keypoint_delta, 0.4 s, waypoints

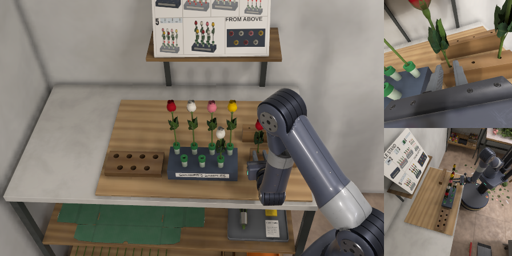R 183 1116 938, -4 29 95, 100 0 4, 24. Base. Camera 2014, -3 72 69, 100 5 0

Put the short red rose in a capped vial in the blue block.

R500500530500500501500500501 B500500500
